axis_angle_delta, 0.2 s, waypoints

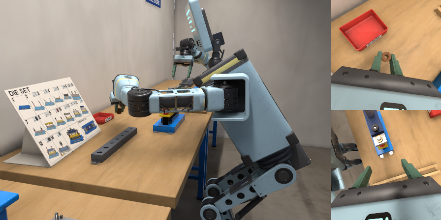R 373 -265 247, 6 47 -88, 99 -13 0, 84. L 644 27 79, 37 -48 -80, -79 -61 0, 23. Base. Camera 30 1345 420, 25 -94 -23, -96 -26 2

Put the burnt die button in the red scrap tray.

right position: 0.0 0.0 0.0
left position: 4.8 -1.0 1.3; rotation: -0.02 -0.06 1.00 9.0; gripper: 1.4
base: 0.0 0.0 0.0
